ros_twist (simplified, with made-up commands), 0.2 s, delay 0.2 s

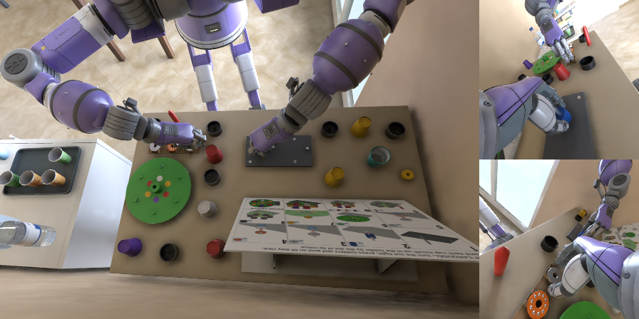R 403 -155 31, -1 0 -100, 7 100 0, 46, tips 15 16 125, 23 77 125, 6 77 125, -10 40 66. L 477 65 36, -2 -1 -100, -15 99 -1, 25, tips 15 -25 125, 25 -65 126, 6 -65 126, -10 -43 56. Camera 782 16 721, -39 -4 -92, 20 97 -13

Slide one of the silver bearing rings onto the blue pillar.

right_twist: {linear: {x: 0.002, y: -0.002, z: -0.004}, angular: {x: 0.00, y: 0.00, z: 0.00}}
right_gripper: {position: 0.046}
right_thumb: {thumb_x: 0.000, thumb_y: 0.000, thumb_z: 0.000}
right_index: {index_x: 0.000, index_y: 0.000, index_z: 0.000}
right_middle: {middle_x: 0.000, middle_y: 0.000, middle_z: 0.000}
right_ring: {ring_x: 0.000, ring_y: 0.000, ring_z: 0.000}
left_twist: {linear: {x: -0.002, y: 0.000, z: 0.129}, angular: {x: 0.00, y: 0.00, z: 0.04}}
left_gripper: {position: 0.040}
left_thumb: {thumb_x: 0.000, thumb_y: -0.007, thumb_z: 0.001}
left_index: {index_x: -0.005, index_y: -0.002, index_z: 0.003}
left_middle: {middle_x: 0.000, middle_y: 0.000, middle_z: 0.000}
left_ring: {ring_x: 0.000, ring_y: 0.007, ring_z: 0.017}
